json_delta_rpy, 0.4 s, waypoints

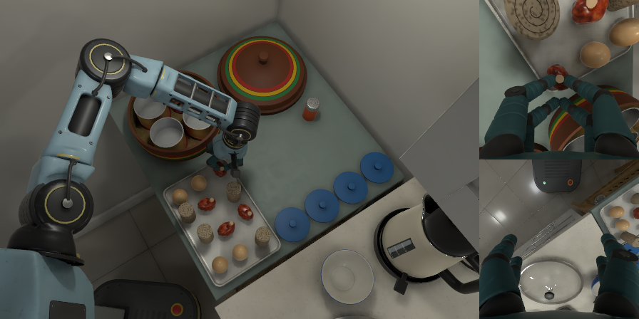R 348 17 1098, 0 0 -100, 0 100 0, 112, tips 19 -66 131, 19 66 131, -19 66 131, -19 -66 131. L 302 490 907, -26 -5 -96, -95 -18 26, 7, tips 18 12 131, 19 -11 131, -19 -6 129, -19 7 129. Base. Camera 382 92 1898, -3 38 -93, 100 8 0

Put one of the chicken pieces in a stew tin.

{"right": {"position": {"x": -0.4, "y": -0.3, "z": 0.1}, "rotation": {"roll": 0.1, "pitch": 0.0, "yaw": 0.0}}, "left": {"position": {"x": -23.0, "y": 34.5, "z": 73.7}, "rotation": {"roll": 0.1, "pitch": -0.2, "yaw": 17.3}, "grip": 0.00, "thumb": {"thumb_x": 0.0, "thumb_y": -7.0, "thumb_z": -2.1}, "index": {"index_x": 0.0, "index_y": 10.2, "index_z": -4.3}, "middle": {"middle_x": 0.0, "middle_y": 4.1, "middle_z": -1.8}, "ring": {"ring_x": 0.0, "ring_y": -5.2, "ring_z": -1.9}}, "base": {"forward": 0.0, "left": 0.1, "turn_left": 0.0}}
